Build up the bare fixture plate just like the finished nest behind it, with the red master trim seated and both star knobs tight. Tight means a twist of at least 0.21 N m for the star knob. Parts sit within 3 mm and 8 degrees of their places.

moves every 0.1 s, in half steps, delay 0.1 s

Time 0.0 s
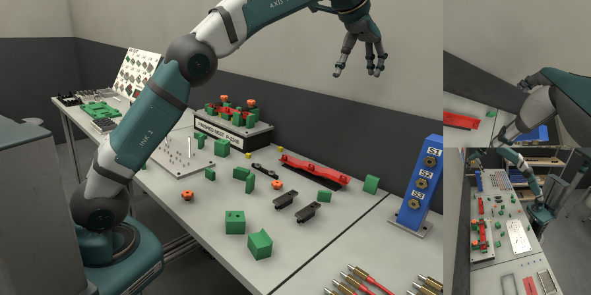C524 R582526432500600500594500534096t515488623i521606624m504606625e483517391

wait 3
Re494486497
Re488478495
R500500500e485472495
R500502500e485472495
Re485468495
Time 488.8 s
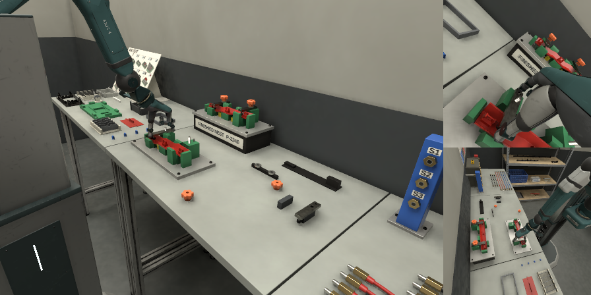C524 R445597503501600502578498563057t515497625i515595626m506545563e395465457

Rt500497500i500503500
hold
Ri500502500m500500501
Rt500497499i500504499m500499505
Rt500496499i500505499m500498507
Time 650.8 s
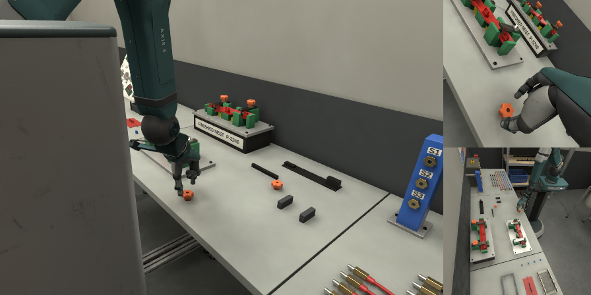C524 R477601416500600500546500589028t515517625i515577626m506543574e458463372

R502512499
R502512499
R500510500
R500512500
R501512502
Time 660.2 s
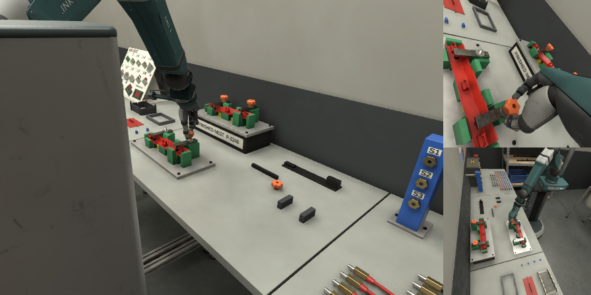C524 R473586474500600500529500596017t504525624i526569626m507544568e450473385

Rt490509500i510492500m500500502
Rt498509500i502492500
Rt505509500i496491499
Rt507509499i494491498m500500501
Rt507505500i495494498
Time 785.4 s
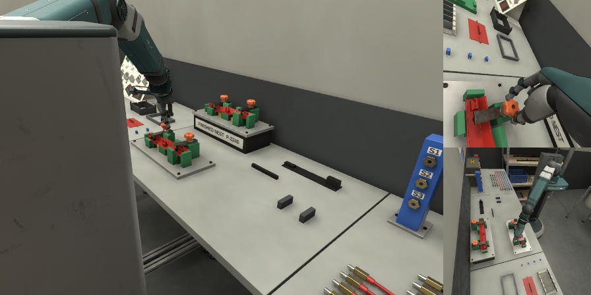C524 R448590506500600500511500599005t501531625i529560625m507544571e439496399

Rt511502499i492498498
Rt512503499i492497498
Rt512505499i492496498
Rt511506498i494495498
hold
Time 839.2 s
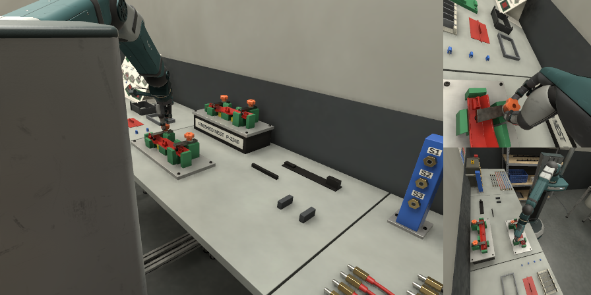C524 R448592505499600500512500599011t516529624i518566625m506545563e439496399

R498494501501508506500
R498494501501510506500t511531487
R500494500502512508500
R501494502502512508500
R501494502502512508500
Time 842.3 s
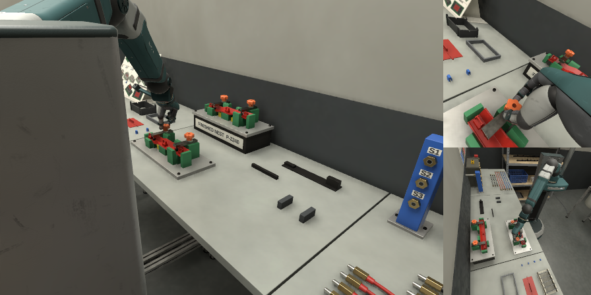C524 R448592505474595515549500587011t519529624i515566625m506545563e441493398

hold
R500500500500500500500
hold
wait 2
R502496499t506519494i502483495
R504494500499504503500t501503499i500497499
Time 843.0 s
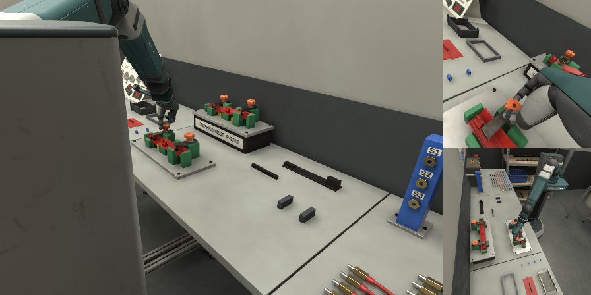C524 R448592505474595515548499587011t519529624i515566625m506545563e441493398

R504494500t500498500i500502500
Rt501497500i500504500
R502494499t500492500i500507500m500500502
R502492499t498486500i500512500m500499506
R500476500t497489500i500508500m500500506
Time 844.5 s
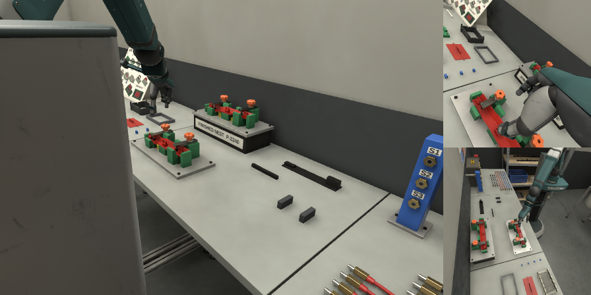C524 R448567477483598510539498592046t515505624i515589625m506544574e439462378

R501484409494490490500t500495500i500505500
R499484410494488490500t500494500i500506500
R499482410494488490500t500494500i500505500
R502482411494490490500t500493500i500506500
R504482410494490490500t500494500i500505500
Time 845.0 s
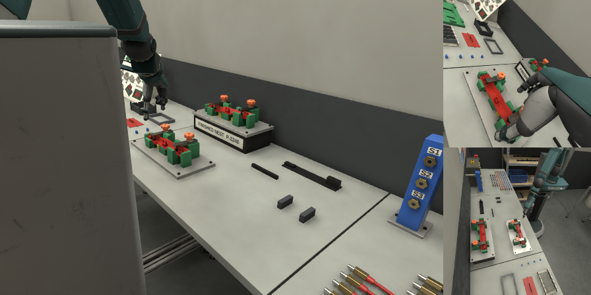C524 R449563456490599506531498595059t515497624i515597625m506544574e438450363

R505482409494490490500t500495499i500505499
R504482410494490490500t500495499i500505499
R501484418493490492500t500496499
R501484430493492492500t500496499i500505498
R501490453495494496500
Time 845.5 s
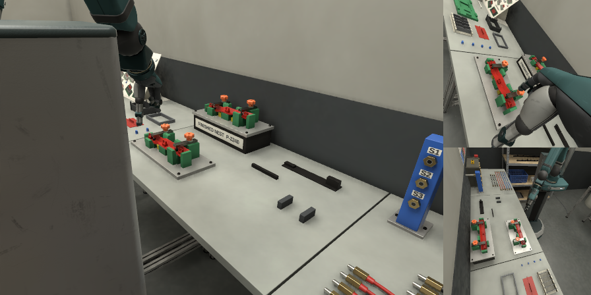C524 R450558433498600501523499597069t515489623i515602625m506544574e436442346

R502494471496496498500
R501498486
R500498493
hold
R502500499
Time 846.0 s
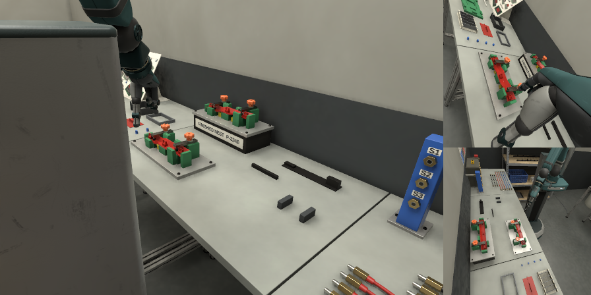C524 R450558430499600500522500598069t515488623i515601625m506544574e435441342

hold
hold
hold
hold
hold
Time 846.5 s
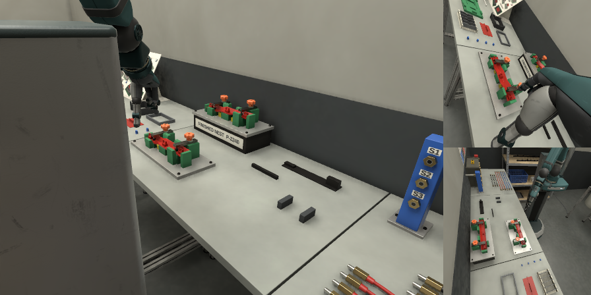C524 R450558430499600500522500598069t515488623i515601625m506544574e435441342

hold
hold
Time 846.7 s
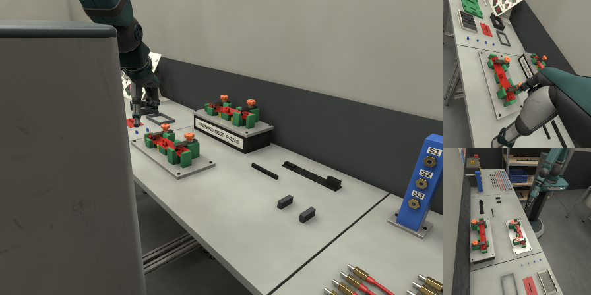C524 R450558430499600500522500598069t515488623i515601625m506544574e435441342

hold
hold
hold
hold
hold
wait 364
done
